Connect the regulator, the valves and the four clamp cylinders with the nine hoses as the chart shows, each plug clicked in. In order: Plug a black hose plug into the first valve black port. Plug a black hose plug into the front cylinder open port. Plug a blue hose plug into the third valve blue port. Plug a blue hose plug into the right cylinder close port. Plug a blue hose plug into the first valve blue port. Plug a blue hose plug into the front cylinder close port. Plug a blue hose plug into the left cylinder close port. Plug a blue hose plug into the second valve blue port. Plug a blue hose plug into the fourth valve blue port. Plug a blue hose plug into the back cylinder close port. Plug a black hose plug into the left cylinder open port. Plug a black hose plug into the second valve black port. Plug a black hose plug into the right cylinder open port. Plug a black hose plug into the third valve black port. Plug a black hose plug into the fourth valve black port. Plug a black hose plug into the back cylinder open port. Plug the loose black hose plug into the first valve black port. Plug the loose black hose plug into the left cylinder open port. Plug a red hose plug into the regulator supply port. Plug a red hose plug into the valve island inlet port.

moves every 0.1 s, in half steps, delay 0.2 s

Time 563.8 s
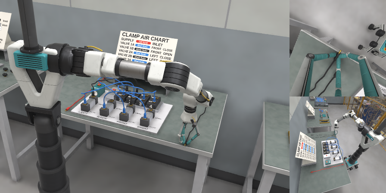C529 R568739554500600500405500531004t500487697i504506695m497505695e534611491

R467496408501486502500e468480441
R471496420500488500500e472484453
R477498436500490500500
R484498461
hold
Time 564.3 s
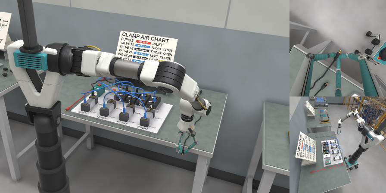C529 R562739535500600500402500521004t500487697i504505695m497505695e527606478

hold
hold
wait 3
R500498503
hold
hold
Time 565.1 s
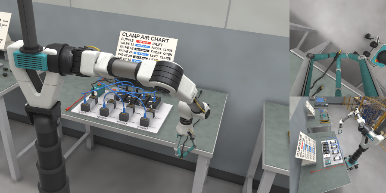C529 R560739530500600500402500518004t500487697i504505695m497505695e525604475

R497498503
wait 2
Rt500513496i488491494m512491494
Rt500499500i500500501m500500501
Ri501500500m499500500
Rt500499500i501501500m499501500
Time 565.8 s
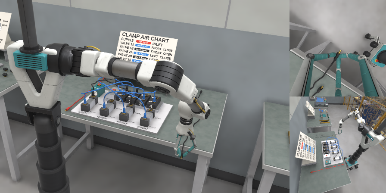C529 R560739531500600500402500518005t500487697i504506695m496505696e525605475

Rt500499499i501501499m499501499
Rt500498500i502501500m498501500
Rt500492501i509504501m490504501
Rt500492502i511504503m488504503
Ri510503503m489504503
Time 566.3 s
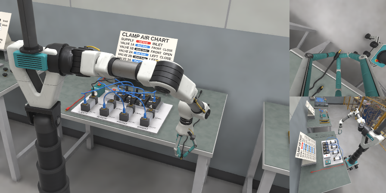C529 R560739531500600500402500518012t500483697i507508696m493508696e525605475

Rt500499501i506502502m494502502
R497498503498496501500i504501501
R498502507494492502500m498500500
R500506513489484506500
R505510519485476507500t500499500
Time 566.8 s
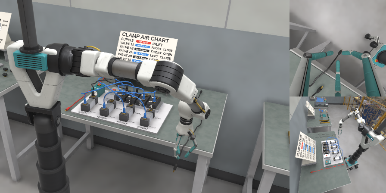C529 R560739531500600500402500518034t500476699i520512699m480512699e525605475

R506512523482470509500
R507512525480466511500
R507514528479464512500
R507514528480464511500
R507512525482468509500
